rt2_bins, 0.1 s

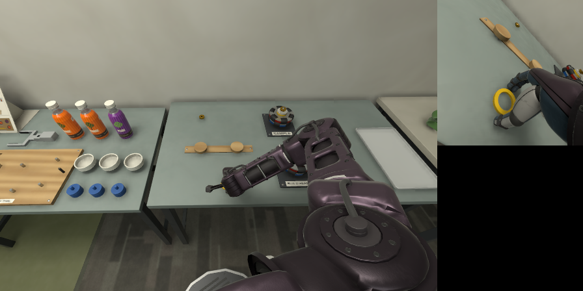R 413 -256 14, 0 0 -100, 87 -50 -1, 58, tips 13 4 104, 20 75 105, 6 74 105, -8 34 55, -18 33 50. Base. Head -31 50. Camera 117 -42 688, 55 -33 -77, -51 -86 0

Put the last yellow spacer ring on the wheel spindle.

0 127 128 127 128 128 128 73 128 128 128 128 128 128 128 128 128 128 128 128 128 128 128 128 128 128 128 128
